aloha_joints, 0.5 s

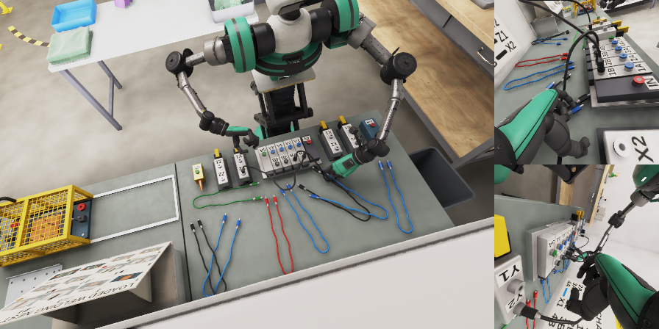R joints -52 53 39 132 -58 43 37, 371 -263 141, 86 23 -46, -26 97 0, 11, tips 18 29 106, 17 65 107, 7 43 74, -10 40 66, -21 39 59. L joints 74 34 -87 74 112 -60 -36, 486 63 26, -36 -4 -93, -33 94 8, 43, tips 15 -7 120, 15 -87 121, 6 -44 74, -10 -40 66, -21 -39 59. Torso joints 282. Base. Camera 863 -331 992, -46 4 -89, 25 96 -9
[1.296, 0.599, -1.520, 1.292, 1.957, -1.053, -0.624, 0.45, 0.015, -0.007, 0.120, 0.015, -0.087, 0.121, 0.006, -0.044, 0.074, -0.010, -0.040, 0.066, -0.021, -0.039, 0.059, -0.900, 0.933, 0.686, 2.307, -1.014, 0.756, 0.651, 0.11, 0.018, 0.029, 0.106, 0.017, 0.065, 0.107, 0.007, 0.043, 0.074, -0.010, 0.040, 0.066, -0.021, 0.039, 0.059, 0.282, 0.000, 0.000, 0.000]

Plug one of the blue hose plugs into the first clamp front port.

[1.296, 0.597, -1.520, 1.290, 1.957, -1.054, -0.625, 0.45, 0.015, -0.008, 0.119, 0.015, -0.087, 0.120, 0.006, -0.043, 0.074, -0.010, -0.041, 0.065, -0.021, -0.039, 0.059, -0.900, 0.934, 0.686, 2.306, -1.014, 0.756, 0.651, 0.11, 0.018, 0.028, 0.106, 0.017, 0.065, 0.107, 0.006, 0.043, 0.074, -0.010, 0.040, 0.065, -0.020, 0.039, 0.059, 0.281, 0.000, 0.000, 0.000]
